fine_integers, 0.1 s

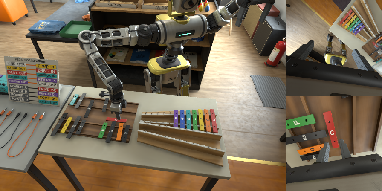R 281 -449 53, 0 0 -100, -89 46 0, 29. L 384 122 537, 0 0 -100, 0 -100 0, 110. Base. Camera 944 -542 852, -67 24 -70, 34 94 0
28084,-44871,5301,-16374,26761,28,2936,38419,12155,53720,31407,18,6,11000,0,0,0

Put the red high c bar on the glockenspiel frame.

27974,-45158,3886,-16407,26808,-56,2936,38450,12163,53708,31407,14,5,11000,-23,-2,3
